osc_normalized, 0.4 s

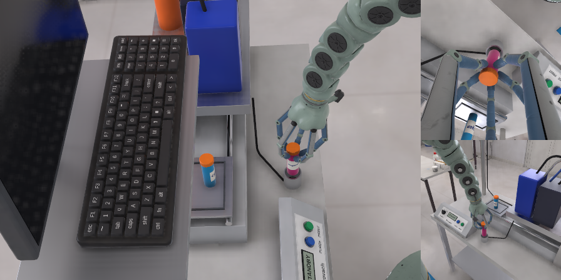R 283 -421 130, 14 -17 -98, 89 46 5, 23, tips 0 -19 191, 16 -5 190, 9 13 190, -11 15 189, -20 -6 190. Camera 1037 238 1381, -39 -51 -76, -72 68 -9

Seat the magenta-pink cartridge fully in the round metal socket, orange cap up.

[-0.003, -0.006, -0.058, 0.000, 0.000, 0.000, 0.91, 0.000, 0.000, 0.000, 0.000, 0.000, 0.000, 0.000, 0.000, 0.000, 0.000, 0.000, 0.000, 0.000, -0.006, 0.000]
